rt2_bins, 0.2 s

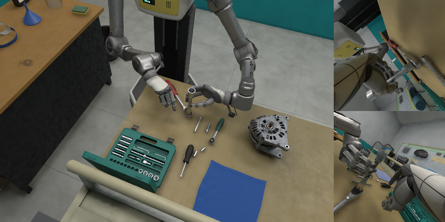R 542 241 92, 29 47 -84, 49 68 55, 33, tips 13 17 134, 16 85 135, 7 47 80, -11 43 71. L 493 319 104, 73 -69 -4, 69 72 5, 22, tips 15 -31 134, 25 -69 135, 7 -69 135, -12 -70 131. Camera 1195 484 993, -55 -22 -80, -38 92 1

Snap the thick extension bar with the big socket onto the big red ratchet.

0 128 128 128 128 128 128 174 128 128 128 128 128 128 128 128 128 128 128 128 129 127 128 129 129 128 201 128 128 128 128 128 128 128 128 128 128 128 128
